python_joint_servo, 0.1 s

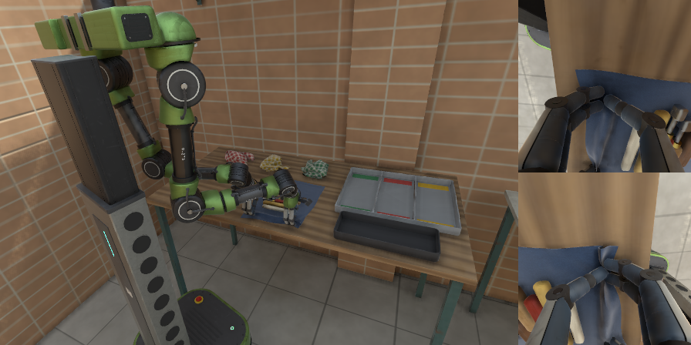R joints 27 -14 107 29 -65 131, 405 -336 14, 0 0 -100, -96 -28 1, 0, tips 0 -5 141, 12 7 144, -12 8 144. L joints -62 10 82 -39 -83 -100, 357 -151 15, 0 0 -100, 96 27 0, 0, tips 0 7 142, 12 -9 144, -12 -8 144. Torso joints 730. Base. Camera -374 -928 771, 63 62 -47, 66 -74 -8
right.servo_j([0.476, -0.244, 1.864, 0.505, -1.129, 2.281])
right.gripper.move(0.000)
right.move_thumb(0.000, -0.005, 0.141)
right.move_index(0.012, 0.007, 0.144)
right.move_middle(-0.012, 0.008, 0.144)
left.servo_j([-1.078, 0.166, 1.426, -0.683, -1.447, -1.750])
left.gripper.move(0.000)
left.move_thumb(0.000, 0.007, 0.142)
left.move_index(0.012, -0.009, 0.144)
left.move_middle(-0.012, -0.008, 0.144)
torso.move(0.730)
base.move(0.000, 0.000, 0.000)

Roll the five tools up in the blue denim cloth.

right.servo_j([0.469, -0.239, 1.858, 0.503, -1.124, 2.288])
right.move_thumb(0.000, 0.000, 0.139)
right.move_index(0.012, 0.002, 0.142)
right.move_middle(-0.012, 0.002, 0.142)
left.servo_j([-1.073, 0.167, 1.423, -0.683, -1.442, -1.753])
left.gripper.move(0.001)
left.move_thumb(0.000, -0.007, 0.135)
left.move_index(0.012, 0.003, 0.139)
left.move_middle(-0.012, 0.004, 0.139)
